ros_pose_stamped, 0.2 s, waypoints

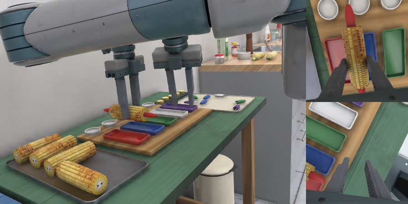R 425 -42 107, 9 -25 -97, -95 -32 -1, 37. L 569 31 84, 0 0 -100, 0 -100 0, 44. Base. Camera 23 654 321, 57 -78 -25, -82 -57 -10
right_pose: {position: {x: 0.4248, y: -0.0422, z: 0.1075}, orientation: {x: 0.804, y: -0.580, z: 0.109, w: 0.075}}
right_gripper: {position: 0.0371}
left_pose: {position: {x: 0.5688, y: 0.0309, z: 0.0845}, orientation: {x: -1.000, y: 0.002, z: -0.001, w: 0.000}}
left_gripper: {position: 0.0443}
base: {forward: 0.0000, left: 0.0000, turn_left: 0.000}

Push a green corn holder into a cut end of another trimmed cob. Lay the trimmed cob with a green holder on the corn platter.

right_pose: {position: {x: 0.4129, y: -0.0923, z: 0.1002}, orientation: {x: 0.610, y: -0.782, z: 0.081, w: 0.103}}
right_gripper: {position: 0.0356}
left_pose: {position: {x: 0.5489, y: 0.0769, z: 0.0738}, orientation: {x: -1.000, y: 0.002, z: 0.002, w: 0.002}}
left_gripper: {position: 0.0343}
base: {forward: 0.0000, left: 0.0001, turn_left: 0.000}
